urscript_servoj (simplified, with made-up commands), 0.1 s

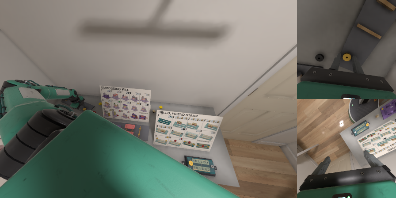R joints 47 77 -24 126 -83 114 -134, 406 -410 495, 0 0 -100, 0 100 0, 110. L joints 16 79 -71 53 122 -42 -113, 272 825 33, -1 -1 -100, 93 35 -1, 36. Torso joints 842. Base. Head 29 52. Camera 120 38 827, 54 30 -78, 48 -88 0
right: servoj([0.8267, 1.3443, -0.4249, 2.2053, -1.4453, 1.9935, -2.3445])
right: rq_move(0)
left: servoj([0.2735, 1.3818, -1.2447, 0.9183, 2.1286, -0.7247, -1.9724])
left: rq_move(171)
set_torso([0.842])
set_base([0.000, 0.000, 0.0000])
set_head([0.5008, 0.9004])

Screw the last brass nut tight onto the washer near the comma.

left: servoj([0.2671, 1.3685, -1.2410, 0.9034, 2.1353, -0.7158, -1.9834])
set_base([0.000, 0.000, 0.0001])
